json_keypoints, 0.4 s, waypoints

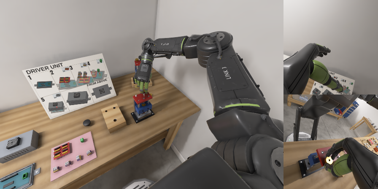R 468 -266 179, -8 8 -99, -70 71 11, 16, tips 16 31 124, 25 62 125, 6 62 125, -10 42 56, -22 41 51. L 398 192 608, 65 -64 -41, -76 -54 -37, 96, tips 15 12 123, 21 -106 124, 4 -106 125, -13 -107 122, -28 -104 102. Base. Head -29 45. Camera 95 -40 583, 62 -34 -71, -48 -88 0
{"right": {"points": [478.3, -274.7, 298.0, 480.6, -278.2, 176.8, 455.9, -253.0, 180.8], "thumb": [16.2, 31.3, 124.0], "index": [24.7, 61.6, 125.4], "middle": [5.6, 62.1, 124.7], "ring": [-10.2, 41.8, 56.4], "little": [-21.7, 41.4, 51.3]}, "left": {"points": [320.0, 268.7, 657.6, 354.1, 161.2, 586.6, 442.1, 223.3, 629.5], "thumb": [15.0, 12.0, 123.1], "index": [21.1, -105.7, 124.2], "middle": [4.0, -106.2, 125.3], "ring": [-12.6, -106.9, 121.5], "little": [-28.2, -104.4, 102.2]}, "base": [0.0, 0.0, 0.000], "head": [-0.500, 0.787]}

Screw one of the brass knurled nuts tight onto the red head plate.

{"right": {"points": [463.8, -279.1, 296.9, 464.8, -275.7, 176.5, 468.5, -255.3, 179.0], "thumb": [16.7, 52.4, 116.0], "index": [21.7, 50.5, 121.4], "middle": [5.6, 53.2, 120.7], "ring": [-10.1, 43.3, 55.7], "little": [-21.0, 40.6, 51.6]}, "left": {"points": [319.7, 268.3, 657.6, 353.8, 160.7, 586.6, 441.9, 223.0, 629.5]}, "base": [-0.1, 0.2, 0.001]}
